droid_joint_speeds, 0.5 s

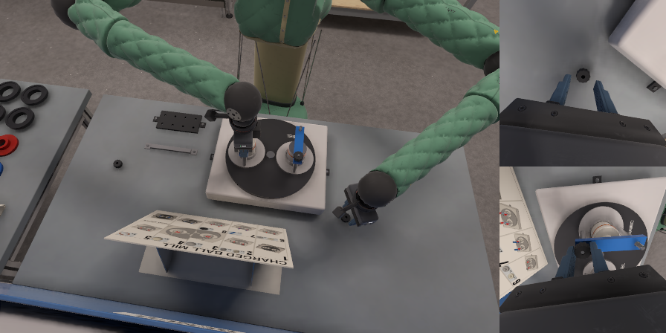R joints 100 23 -98 102 -82 84 -29, 728 64 181, 0 0 -100, -96 -29 0, 28. L joints 92 60 -103 99 89 -79 -23, 787 422 48, 0 0 -100, -88 -47 0, 44. Torso joints 608. Base. Camera 1129 196 903, -43 -12 -89, -28 96 0

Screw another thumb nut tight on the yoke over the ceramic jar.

[0.08, -0.01, -0.09, 0.00, 0.07, -0.07, 2.04, 1.00, 0.00, 0.00, 0.00, 0.00, 0.00, -0.01, 0.00, 0.60, -0.005, 0.000, 0.000, 0.000]
